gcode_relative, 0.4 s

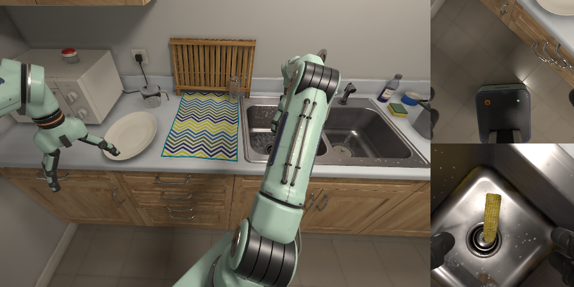R 332 -811 255, -17 -1 -98, 11 99 -3, 114, tips 0 -69 177, 15 67 178, -15 67 178. L 581 -20 404, 0 0 -100, 0 -100 0, 152, tips 0 92 177, 15 -91 178, -15 -91 178. Camera 30 -56 892, 51 -47 -71, -68 -73 0

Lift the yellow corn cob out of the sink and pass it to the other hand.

T1 G91 G1 X-18.3 Y-31.9 Z-86.0 A-0.3 B2.9 C-2.2 S113.7
